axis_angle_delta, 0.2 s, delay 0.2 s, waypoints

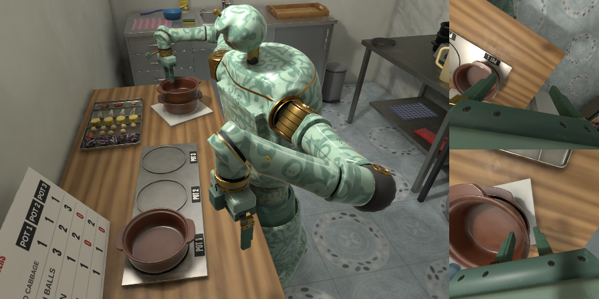R 208 -616 142, -1 6 -100, 19 -98 -6, 38. L 400 421 253, 0 0 -100, 0 100 0, 110. Base. Camera 613 823 794, -35 -72 -60, -89 45 -1

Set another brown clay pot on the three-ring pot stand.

right position: -0.3 0.4 -3.2; rotation: 0.57 0.43 0.70 0.7
left position: 0.1 0.0 0.0
base: 0.0 0.0 0.0
